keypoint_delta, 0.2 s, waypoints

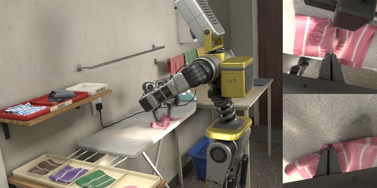R 35 618 1838, 17 98 -11, 54 0 84, 2. L 106 578 1791, -20 97 13, 54 0 84, 2. Base. Camera 1513, -2 24 97, 99 10 0

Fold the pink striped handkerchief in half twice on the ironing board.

R501504500501500502496500494 L500500500497500496502500504 B500500500
